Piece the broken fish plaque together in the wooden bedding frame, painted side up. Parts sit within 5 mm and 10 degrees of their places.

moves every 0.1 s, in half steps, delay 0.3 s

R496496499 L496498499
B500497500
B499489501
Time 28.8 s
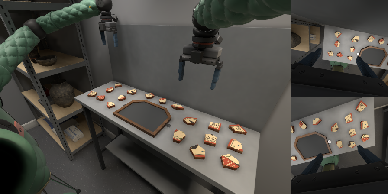C531 R548556366500600500576500435110e518488243 L447541479500600500576500435110e325516494

R500498498 L500496498 B497479502
B496469503
B495460504
B494453505
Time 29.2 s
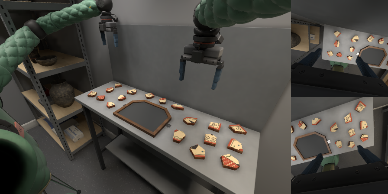C531 R549556365500600500576500435110e519488242 L448541477500600500576500435110e326516493

B494448505
B494444505
B493445505
B493446505
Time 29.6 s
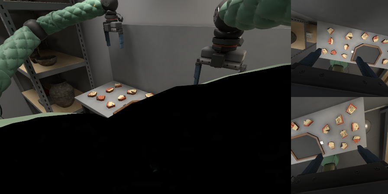C531 R561556354500600500577500436110e531488232 L459541464500600500577500436110e335516480

B494448505
B495455505
B496462504
B496470502
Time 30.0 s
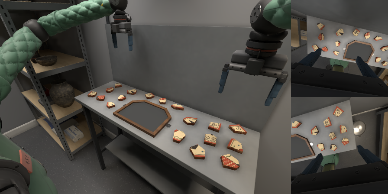C531 R575557341500600500578500437110e548488217 L471541450500600500578500437110e349516462

L496498501 B498482501
hold
hold
hold
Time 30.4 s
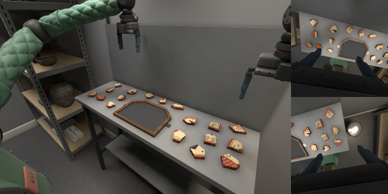C531 R587557330500600500578500438110e561488207 L482541438500600500578500438110e358516450

hold
hold
hold
hold
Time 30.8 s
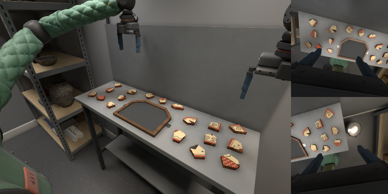C531 R587556331500600500578500438110e562488206 L481541439500600500578500438110e359516449

hold
L496498501
R498496498
R499498496
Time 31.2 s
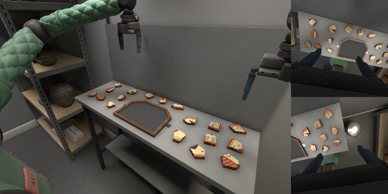C531 R588557330500600500578500438110e562488206 L482541438500600500578500438110e360516449

R501496494500502500500
R500494492
R502494491502502500500
R502494489502504500500
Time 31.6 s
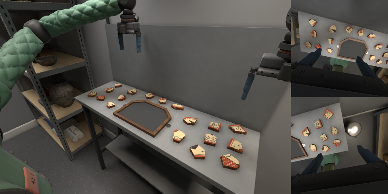C531 R587556330500600500578500438110e562488206 L482541438500600500578500438110e360516449

R503494485502506500500e498498500
R504492483502506500500e498496498
R506492482502506500500e500500498
R508492480502506500500e499502496
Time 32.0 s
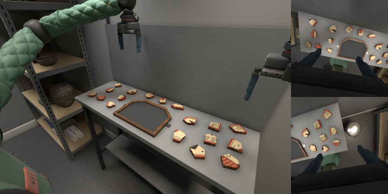C531 R589556328500600501577501436110e562489204 L482541438500600500578500438110e360516449

R509494477502506500500e498504492
R509494476502506500500e500506492
R509492476504508499500e499506488
R509494474504510499500e499506486
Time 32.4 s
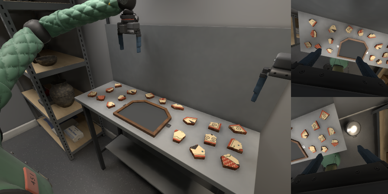C531 R591555324500600503574502432110e561490200 L482541438500600500578500438110e360516449

R510494471502510502500e499508486 L496498499
R510494469502508502500e499510486
R512494469504510501500e496510482
R511496467504510501500e496510480
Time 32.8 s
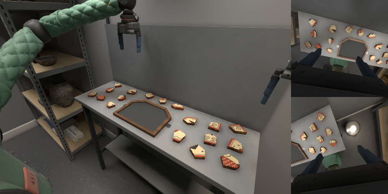C531 R593555319500600505570504428110e559492194 L482541438500600500578500438110e360516449

R509498467504510501500e498514480
R509498467504512501500e497516478
R509500465504512501500e497518478
R509502465505512503500e499518478
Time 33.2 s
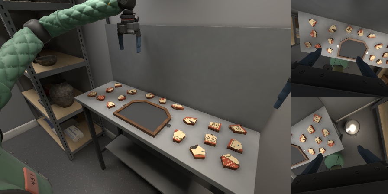C531 R596554312499600508564507423110e558495187 L482541438500600500578500438110e359516449

R507502468505510503500e499520478
R507504468505510503500e499522478
R507506468505512503500e499526478
R505508468507512503500e501528477
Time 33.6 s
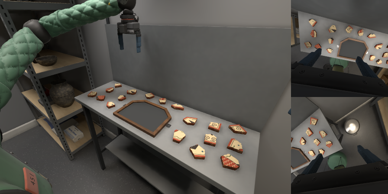C531 R599555304498599513557512418110e556501179 L482541438500600500578500438110e359516449

R504510471507512505500e501530477
R504510472507510505500
R505512474505510505500
R503512477505510505500
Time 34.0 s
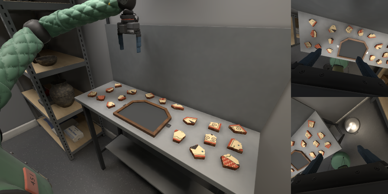C531 R601558298497598518549517414110e555507171 L482541438500600500578500438110e359516449

R500516480506510507500e509542484
R498516482508510507500e511550483
R499518484508510507500e509548484
R497518488506510507500e512546489
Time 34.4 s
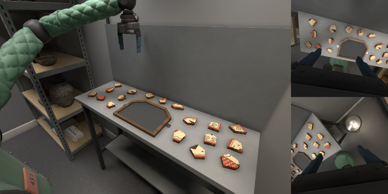C531 R602560293494597522542522412110e554515165 L482541438500600500578500438110e359516449

R494520493506508507500e515548495
R493520497506506507500e517554494
R492520500508506507500e518558496
R491520504506506507500e520558500
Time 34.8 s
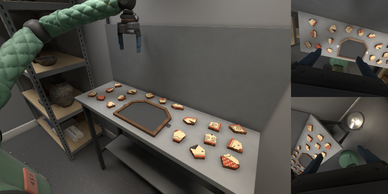C531 R602566290491595528533530411110e554524160 L482541438500600500578500438110e359516449

R489520506506506507500e524560505
R488518511506506507500e524560507
R487518515506504507500e524560509
R486516519506502507500e528562514
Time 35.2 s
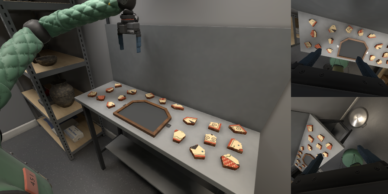C531 R601571290487593534528536411110e555534158 L482541438500600500578500438110e359516449

R484516522506502507500e529560518
R483514524506502507500e527556519
R482512529506502507500e530554526
R480510531504502507500e531550528
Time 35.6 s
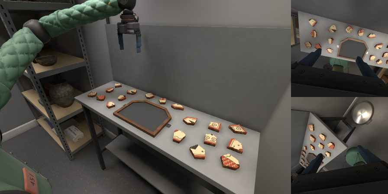C531 R599575293484591538523541412110e558544158 L482541438500600500578500438110e359516449

R479510533503500505500e531546530
R477508536503500505500e529542530
R476504538503500505500e530536532
R476504538503498505500e533534538
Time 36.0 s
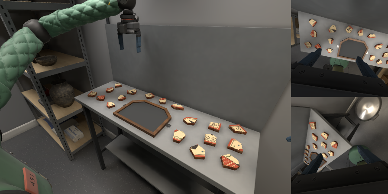C531 R596579300479588542519545413110e563553161 L482541438500600500578500438110e359516449

R474500539503498503500e531532540
R474500540501498504500e529532541
R472498541501498504500e530528545
R470496541e528520543 Le511504502
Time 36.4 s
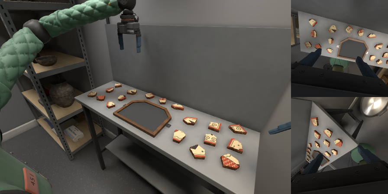C531 R591580309475587543518548414110e568560166 L482541438500600500578500438110e359516449

R468494542500496502500e528518545
R467490544e533514550
R467492544500494500500e530508551 Le510500500
R473494537500494498500e528506545
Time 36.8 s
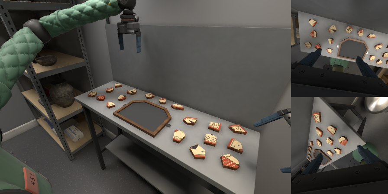C531 R586581317473586543518549415110e572564173 L482541438500600500578500438110e359516449

R473492537499492496500e527500549 Le513504501
R473492535497490497500e526498554
R474492530497488495500e525494550 Le509504502
R476494530496486493500e524492552
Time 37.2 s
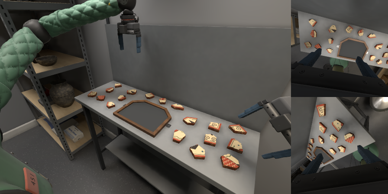C531 R580580326471586542522548415110e578566182 L482541438500600500578500438110e359516449

R477494527494484491500e524488552 Le511504502
R479496527494484491500e521486551
R481494525494484489500e520482553
R482492522494484489500e518482547
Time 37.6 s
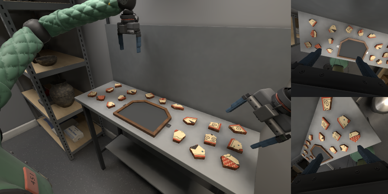C531 R575579333471589536532545416110e582564191 L482541438500600500578500438110e359516449

R482492520494484489500e517480548
R483492518493484487500e515476550
R485492518493484487500e514478546
R487490515492484490500e512474546
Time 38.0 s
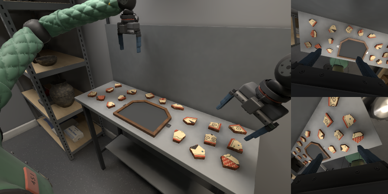C531 R572579338473592529544539419110e586561200 L482541438500600500578500438110e359516449

R489490515492486490500e510470547
R490488512494486489500e509476539
R490488512494488489500e508476537
R490490508494488489500e506472536
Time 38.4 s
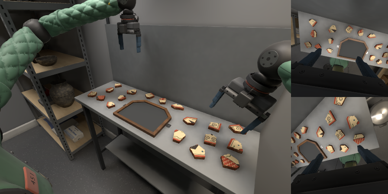C531 R569578342479596520557529423110e588555208 L482541438500600500578500438110e359515449

R492488508494488489500e505474534
R493488508492490490500e504472538
R493488508492492492500e503472534
R493486508494492491500e502474530
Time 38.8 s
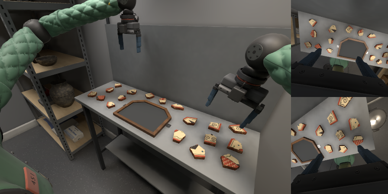C531 R568576345485598513566520428110e589549214 L482541438500600500578500438110e359515449

R495488505494492491500e502476528
R495488503494492493500e502480526
R495488503496494493500e501482524
R497490503496494493500e501482522
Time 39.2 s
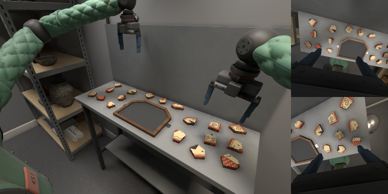C531 R567574346490599508571513431110e590543219 L482541438500600500578500438110e359516449

R497490503494494493500e501482522
R497490503495496495500e501486522
R497492503497496497500e500486518
R498490500497496497500
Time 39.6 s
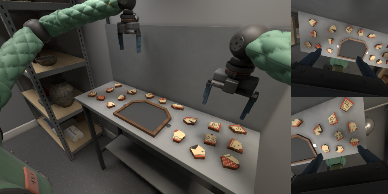C531 R567572347495600504576506435110e590538222 L482541438500600500578500438110e359515449

R498492498497498497500
R496494501499498496500
hold
hold
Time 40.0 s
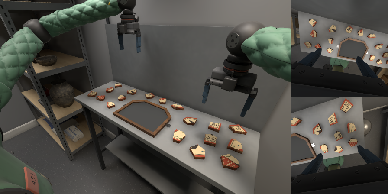C531 R567571347498600501578502437110e589535224 L482541438500600500578500438110e359515449

R498496498
hold
hold
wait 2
R496494501
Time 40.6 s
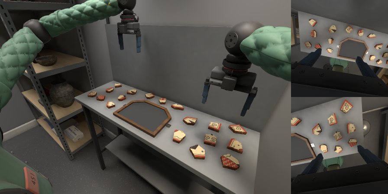C531 R567571347500600501578501438110e589535224 L482541438500600500578500438110e359516449

R494492499
hold
hold
hold
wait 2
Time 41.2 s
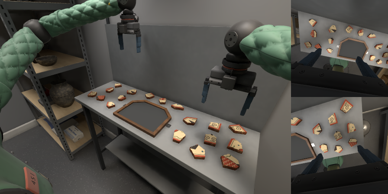C531 R566570347500600500578501438110e589535224 L482541438500600500578500438110e359516449

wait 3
L496494499
hold
L496496499
L496498499
hold
R498498500
R503502503498500500500 L498506500
R510510508494500501500 L500518502
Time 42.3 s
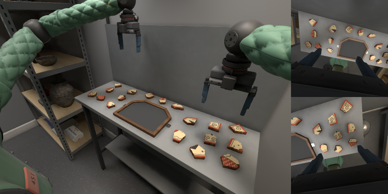C531 R566570347500600501578501438110e589535224 L482540438500600500578500438110e359515449

R529528518491500504500 L506546509
R546548531488500509500e509508549 L513574513
R558560539486500511500e509510559 L516596519
R560560542486500511500e510516565 L518602519
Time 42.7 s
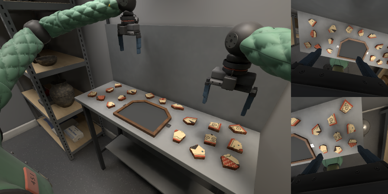C531 R568572349499600498578500438110e589535226 L482543438500600500578500438110e359516449

R550552534488500509500e509518561 L516600517
R536538525489500506500e506510554 L516594515
R521520514495500503500e503506542 L511580512
R510506506498500500500e502506528 L508560508
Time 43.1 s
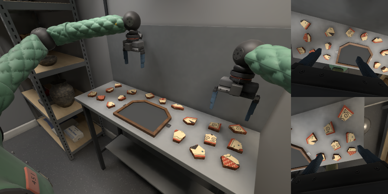C531 R581585357490599487578500438110e591537236 L487565442500600500578500438110e361525452

R502500502 L505538505
R498498500 L500518502
L498504502
hold
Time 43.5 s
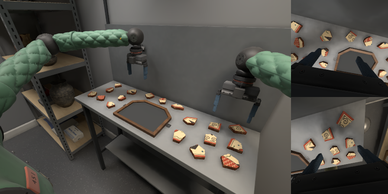C531 R586590360487598483578499438110e592538242 L490581445500600500578500438110e363533454

hold
hold
R491496506 L491498504
R483494516502500500500 L480502513
R461490539505500497500 L457512530
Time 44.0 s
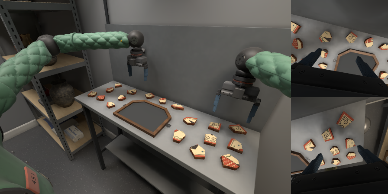C531 R586590360488598483578499438110e592538242 L490582445500600500578500438110e363534455

R442484562507500494500 L435520549e445520502
R429482577508500492500 L417524561
R424482582508500492500e490480586 L414526566
R424484582509500494500e487478589 L414528566
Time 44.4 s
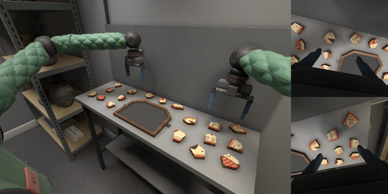C531 R581589366489598486578500438110e592538246 L484585450500600500578500438110e359536455

R424482584511500494500e484480594 L412528566
R424484582510500492500e482484594 L412526566
R429484577510500492500e480486586 L419524561
R439486567509500494500e480490578 L430520552
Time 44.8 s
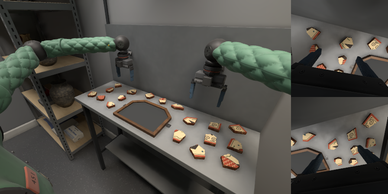C531 R565586384494599492578499438110e590533261 L466591465500600500578500438110e342541454

R454488551507500496500e483494563 L445516541
R473492528 L470508523
R488496511 L486502509
R498496500
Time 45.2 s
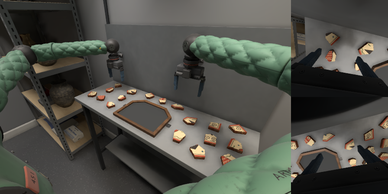C531 R551583400500600498578499438110e586528278 L449597478500600500578499438110e326546451

R500496498
hold
hold
hold
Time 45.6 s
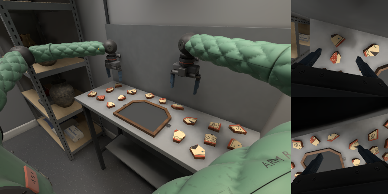C531 R548583403500600499578499438110e585527282 L446598480500600500578500438110e323547451

L500496498
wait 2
R501498496 L501496496
R505498493 L503496495
L505494495
hold
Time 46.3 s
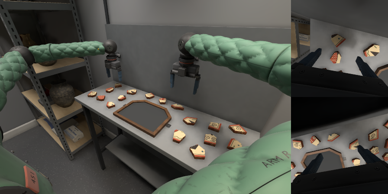C531 R548583404500600499578500438110e585527282 L446598480500600500578500438110e323547451

hold
hold
hold
hold
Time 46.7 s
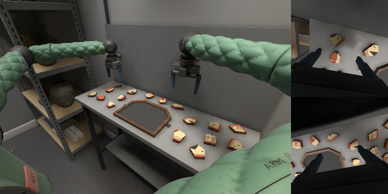C531 R549583403500600499578500438110e585527282 L447598480500600500578500438110e323547451

hold
L495498489
L489498476
L477496450
L464494422
L455496405e453508484
